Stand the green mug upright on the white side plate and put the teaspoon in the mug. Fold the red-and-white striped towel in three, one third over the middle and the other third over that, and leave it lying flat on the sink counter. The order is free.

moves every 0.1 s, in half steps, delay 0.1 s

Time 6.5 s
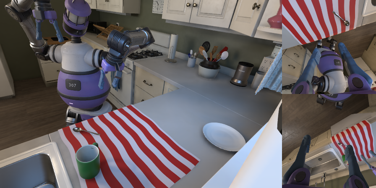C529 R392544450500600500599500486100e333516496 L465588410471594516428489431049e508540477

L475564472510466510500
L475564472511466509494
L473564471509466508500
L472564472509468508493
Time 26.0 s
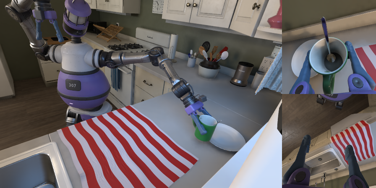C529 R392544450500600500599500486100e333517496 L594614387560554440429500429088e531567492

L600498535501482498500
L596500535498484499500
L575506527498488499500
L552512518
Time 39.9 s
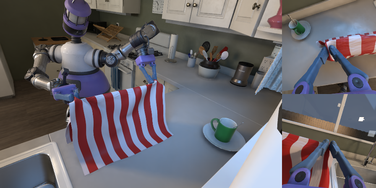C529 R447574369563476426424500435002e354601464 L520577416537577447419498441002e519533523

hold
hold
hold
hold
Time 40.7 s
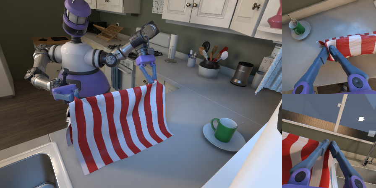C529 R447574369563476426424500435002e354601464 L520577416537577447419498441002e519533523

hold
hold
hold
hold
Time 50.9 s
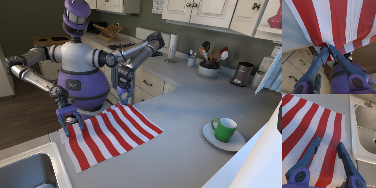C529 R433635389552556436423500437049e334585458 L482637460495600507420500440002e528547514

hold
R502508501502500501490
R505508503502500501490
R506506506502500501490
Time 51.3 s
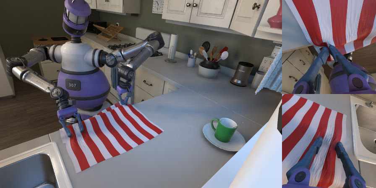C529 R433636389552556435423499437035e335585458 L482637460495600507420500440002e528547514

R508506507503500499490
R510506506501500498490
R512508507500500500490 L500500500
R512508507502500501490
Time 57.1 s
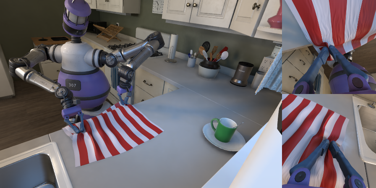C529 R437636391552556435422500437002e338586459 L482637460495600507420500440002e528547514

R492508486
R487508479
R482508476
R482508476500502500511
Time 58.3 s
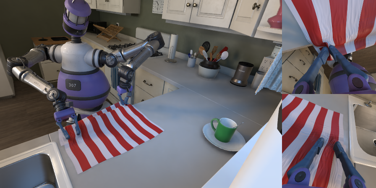C529 R431634385552556435422500437035e334584458 L482637460495600508420500440002e528547514

R488472532
R488478541500500500505
R489486535
R493492524
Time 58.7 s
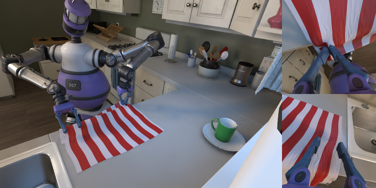C529 R429629392552555435422500437050e328580458 L482637460495600507420500440002e528547514

R497496512
hold
hold
hold
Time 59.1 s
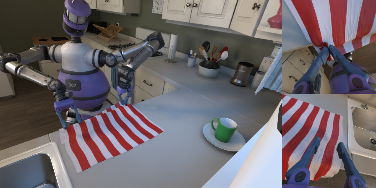C529 R428628394552556435422500437050e327580458 L482637460495600507420500440002e528547514

R509510492
R518520481
R520530477
R517534482499500502500
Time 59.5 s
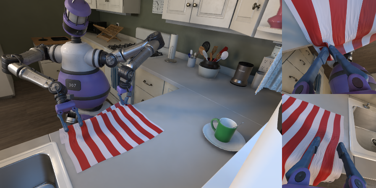C529 R431632391552556435422500437050e331582458 L482637460495600507420500440002e528547514

R510530490
R502520497
R500512500
hold
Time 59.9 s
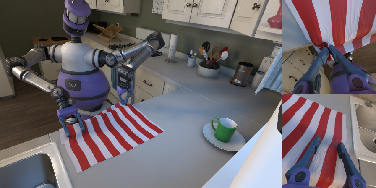C529 R433636389552555435422499437050e334585458 L482637460495600507420500440002e528547514

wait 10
R500510500502500501493
hold
R502510501
hold
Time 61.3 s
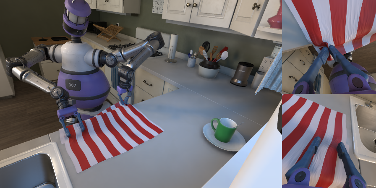C529 R433636389552555435422500437043e334585458 L482637460495600507420500440002e528547514

R502510501502500501490
R503510502
R502510504502500501490
R506510506
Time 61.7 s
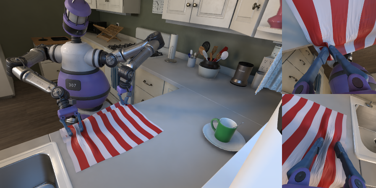C529 R433636390552555435422500437029e334585458 L482637460495600507420500440002e528547514

R507510504502500501490
R509510505
R505508503502500501493
R507510504
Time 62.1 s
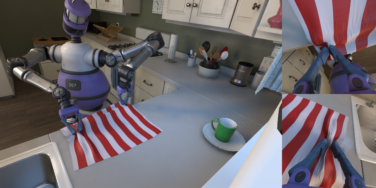C529 R435636391552556435422500437010e335586458 L482637460495600507420500440002e528547514

R507510504
R509510505
R510510503500500500495
R508510502
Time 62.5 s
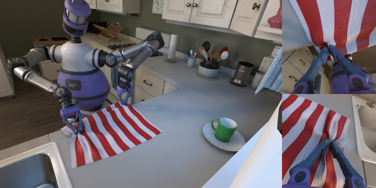C529 R436636391552556435422499437004e336586458 L482637460495600507420500440002e528547514

R507510504
hold
hold
hold
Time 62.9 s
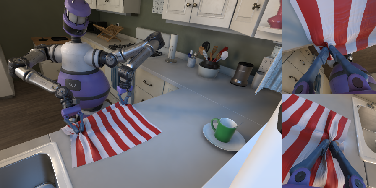C529 R437636391552555435422499437003e337586458 L482637460495600507420500440002e528547514

hold
L504502500500500500510
L507502504500500500525
L509500505
L510498506500500500517
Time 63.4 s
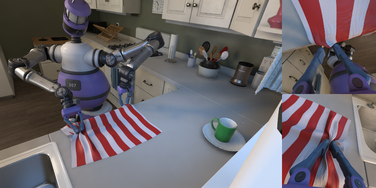C529 R437636392552555435422499437003e337586458 L483637461495600507420500440027e528547515

L512490507
L512478503500500500509
L514454483498500499500
L521436456497500498500e493486505
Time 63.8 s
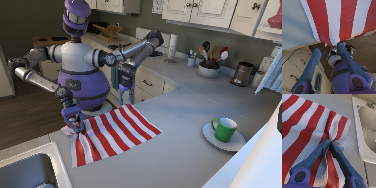C529 R437636392552555435422499437003e337586458 L487629459495600506420500440050e527544519

L529450429497500498500e496498475
L538478411496500495500
L541494401494500494500
L541494401493500496500
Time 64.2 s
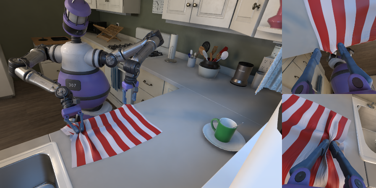C529 R437636392552555435422499437003e337586458 L494624443498600503420500440050e527546510

L533496420495500497500
L523498444
L513500470497500498500
L504500489
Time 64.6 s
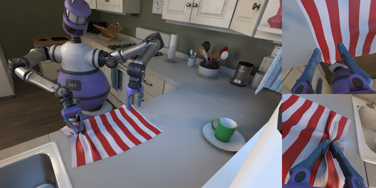C529 R437636392552555435422499437003e337586458 L499623430500600500420500440050e526547502

hold
hold
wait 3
L501504498
hold
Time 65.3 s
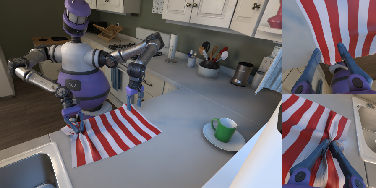C529 R437636392552555435422499437003e337586458 L499623430500600500420500440050e526547502

hold
hold
L497522501
L495546501e499506486
L493562500
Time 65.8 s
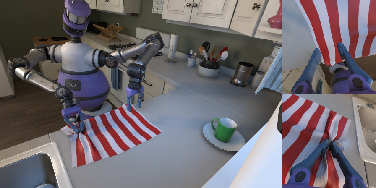C529 R437636392552555435422499437003e337586458 L498626430500600500420500440050e526548501

L493566500
L496550500
L498528499500500500494
L498514499
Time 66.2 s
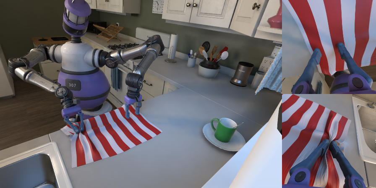C529 R437636392552555435422499437003e337586458 L497637430500600500420500440050e526551497

L498512499500500500490
L498512496502500501490
L494512494502500501490
L492512493500500500490
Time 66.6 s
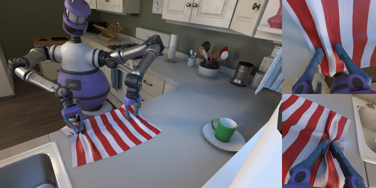C529 R437636392552555435422499437003e337586458 L496638430500600500420500440031e526550496

L494512494500500500490
L494512494502500501490
L494512494501500503490
L494512494499500502493
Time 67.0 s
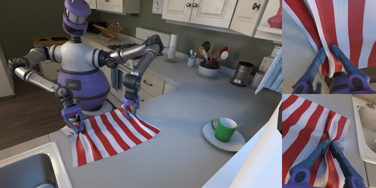C529 R437636392552555435422499437003e337586458 L495638428501600500420500440012e525550494

L494512494500500500495
L494514494
L496514495
hold
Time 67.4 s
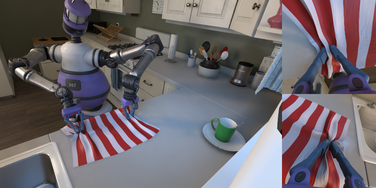C529 R437636392553555435423499437003e337586458 L493638427501600499420500440008e524549493

hold
R501502494500500500500 L504504498500500500500
R503490490497502498500 L508494493498500499500
R504474486494502494500 L513478489495500497500
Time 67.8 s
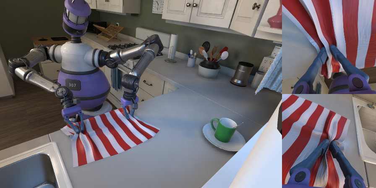C529 R437635391553554434422499437003e337586458 L494637426501600498420500440007e524549493

R504462486492502493500 L516464488492500493500
R502464489492500493500 L513464489492502493500
R502474492493500496500 L509474492495502497500
R503488495 L506488494497500498500
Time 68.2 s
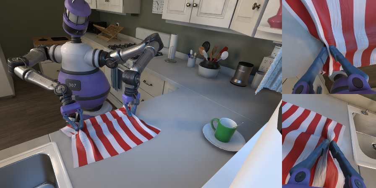C529 R438628389555548431422499437003e336585458 L496630424504600493419500441004e524547496

hold
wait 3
L502500501
hold
R499492497497500498500 L504492498498500499500
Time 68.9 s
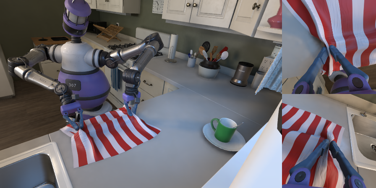C529 R438628388555548431422499438003e336585458 L497630424505600493420500441004e524547497

R501482494494502494500 L506484494496502495500
R503472490489502491500 L510472490491502492500
R504462486485502489500 L516462488487502490500e493480519
R503464488485502489500 L515464490487502490500
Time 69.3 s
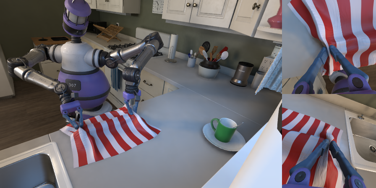C529 R439622386557539427421500438003e335587458 L499624422510599486419500442004e524544499

R501474491489502491500 L509474492491502492500
R500486493 L506486494495500497500
hold
hold
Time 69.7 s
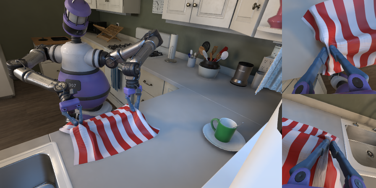C529 R440618385558533425421500439003e335588458 L500620421513597481418499442004e523543501

R497500498
hold
hold
R500490493493502496500 L505492496496500495500
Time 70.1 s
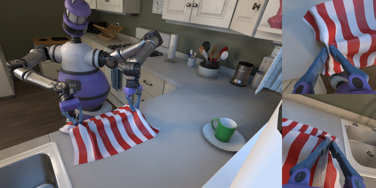C529 R440618385558533425421500439003e335588458 L500620421513597481418499442004e523543501

R503480488486502492500 L510482490489502491500
R508464482480504486500 L518466481482504487500
R514448471474506480500 L526454471480504484500
R521436464470506480500 L531444462478504483500
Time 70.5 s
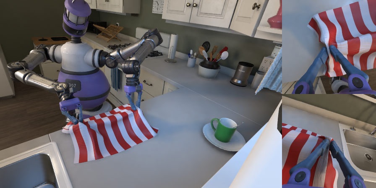C529 R442610382559517421420500440003e337595459 L504613416520593469417500444005e522540504

R523430460468506479500 L533438455475504483500
R523430460470508480500 L538432450473506482500
R521436464473508482500 L540426447473506482500e491484508
R516452472480506486500e555506516 L533440455479504485500
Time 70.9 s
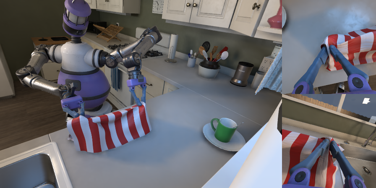C529 R447597375557494418418500443003e349601462 L510601407529584453415499447004e521537507

R508470482487504490500e536464502 L525458468485504489500
R502484489491502495500e516456496 L514476483492502493500
R495492493
hold
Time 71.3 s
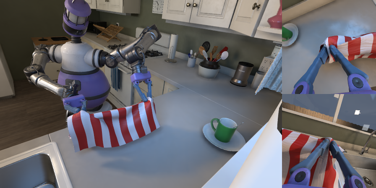C529 R450591372555483418417500444003e354596463 L514593401532577445414500449004e520536507

hold
hold
hold
hold
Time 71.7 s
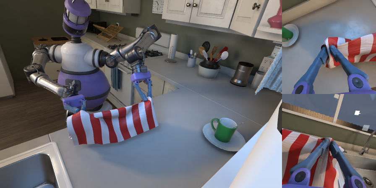C529 R450591372555483418417500444003e354596463 L514593401533577445414500449005e520536507

hold
hold
hold
hold
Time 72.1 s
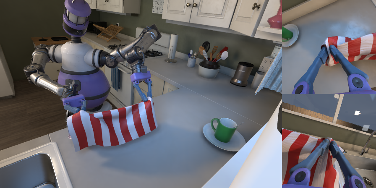C529 R450591372555483418417500444003e354596463 L514592401533577445414500449005e520536507

hold
hold
hold
hold
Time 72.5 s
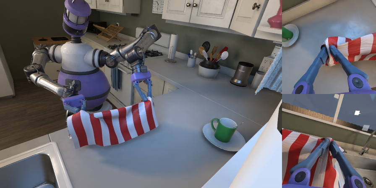C529 R450591372555483418417500444003e354596463 L514592401533577445414500449005e520536507

hold
hold
hold
hold
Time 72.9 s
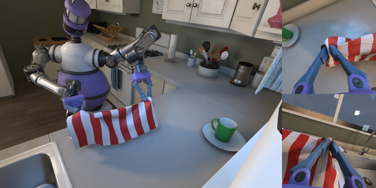C529 R450591372555483418417500444003e354596463 L514592401533577445414500449005e520536507

hold
hold
hold
hold
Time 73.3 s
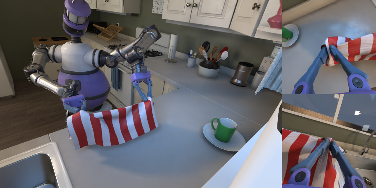C529 R450591372555483418417500444003e354596463 L514592401533577445414500449005e520536507

hold
hold
hold
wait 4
R494514499 L502516504
